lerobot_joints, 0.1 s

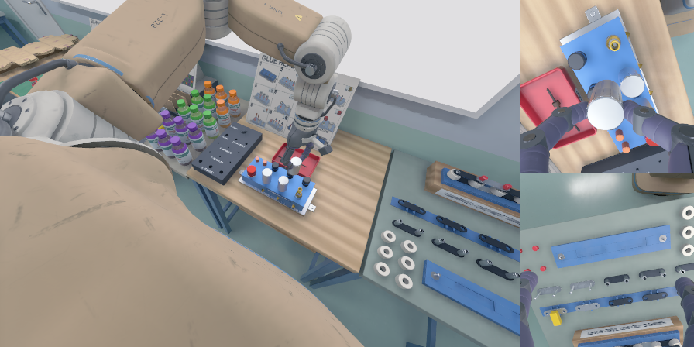R joints 132 2 136 76 53 51 102, 452 -433 275, 0 0 -100, 0 100 0, 126, tips 0 -74 146, 0 74 147. L joints 108 25 -114 103 -71 12 156, 390 214 140, 0 1 -100, -99 17 0, 25, tips 0 20 145, 0 -22 147. Torso joints 609. Base. Head 44 55. Camera 69 50 577, 41 40 -82, 70 -72 0
{"right_j1.pos": 131.8, "right_j2.pos": 2.4, "right_j3.pos": 136.0, "right_j4.pos": 75.8, "right_j5.pos": 52.9, "right_j6.pos": 51.1, "right_j7.pos": 101.9, "right_grip.pos": 100, "right_thumb_x.pos": 0.0, "right_thumb_y.pos": -74.4, "right_thumb_z.pos": 146.1, "right_index_x.pos": 0.0, "right_index_y.pos": 73.6, "right_index_z.pos": 146.7, "left_j1.pos": 108.0, "left_j2.pos": 25.0, "left_j3.pos": -114.3, "left_j4.pos": 102.6, "left_j5.pos": -70.7, "left_j6.pos": 11.8, "left_j7.pos": 156.3, "left_grip.pos": 20, "left_thumb_x.pos": 0.0, "left_thumb_y.pos": 19.8, "left_thumb_z.pos": 145.2, "left_index_x.pos": 0.0, "left_index_y.pos": -21.5, "left_index_z.pos": 146.5, "t1.pos": 608.7, "forward.pos": 0.0, "left.pos": 0.0, "turn_left.pos": 0.0, "pan.pos": 44.1, "tilt.pos": 55.1}

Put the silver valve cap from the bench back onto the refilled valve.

{"right_j1.pos": 131.6, "right_j2.pos": 2.4, "right_j3.pos": 135.9, "right_j4.pos": 75.9, "right_j5.pos": 52.8, "right_j6.pos": 50.8, "right_j7.pos": 101.8, "right_grip.pos": 100, "right_thumb_x.pos": 0.0, "right_thumb_y.pos": -74.4, "right_thumb_z.pos": 146.1, "right_index_x.pos": 0.0, "right_index_y.pos": 73.6, "right_index_z.pos": 146.8, "left_j1.pos": 107.2, "left_j2.pos": 21.5, "left_j3.pos": -112.7, "left_j4.pos": 103.9, "left_j5.pos": -70.6, "left_j6.pos": 11.3, "left_j7.pos": 161.3, "left_grip.pos": 8, "left_thumb_x.pos": 0.0, "left_thumb_y.pos": -14.3, "left_thumb_z.pos": 125.3, "left_index_x.pos": 0.0, "left_index_y.pos": 29.6, "left_index_z.pos": 110.6, "t1.pos": 610.5, "forward.pos": 0.0, "left.pos": 0.0, "turn_left.pos": 0.0, "pan.pos": 44.0, "tilt.pos": 55.1}
